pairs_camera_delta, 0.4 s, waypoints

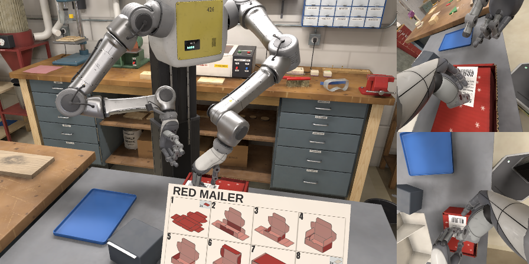R -71 90 1147, 50 66 -56, -34 75 57, 26, tips 14 21 134, 17 80 135, 7 47 80, -11 44 71. L 31 176 1121, 13 82 56, 93 -30 21, 19, tips 16 -32 134, 25 -68 135, 6 -66 135, -12 -68 131. Base. Camera 1568, -1 -90 -43

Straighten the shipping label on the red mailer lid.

R: position x=+0 y=+1 z=-1 rotation rx=+0.1 ry=+0.1 rz=+0.3 grip=+1 thumb thumb_x=+0 thumb_y=+1 thumb_z=+0 index index_x=+0 index_y=-1 index_z=+0 middle middle_x=+0 middle_y=+0 middle_z=+0 ring ring_x=+0 ring_y=+0 ring_z=-1 | L: position x=+1 y=-8 z=-3 rotation rx=+0.9 ry=+0.5 rz=-0.5 grip=+8 thumb thumb_x=-1 thumb_y=+0 thumb_z=+0 index index_x=+0 index_y=-6 index_z=+2 middle middle_x=+1 middle_y=-10 middle_z=+3 ring ring_x=+0 ring_y=-7 ring_z=+2 | base forward=+0 left=+0 turn_left=+0.0
